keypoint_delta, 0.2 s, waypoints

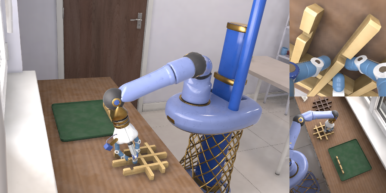R 16 635 879, 32 95 3, -38 10 92, 21, tips 0 -20 146, 15 10 145, -14 10 145. Base. Camera 1436, 4 40 92, 100 -10 0

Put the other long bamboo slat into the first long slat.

R496497498501500496498501504t500499500i502500501m496501501 B500500500
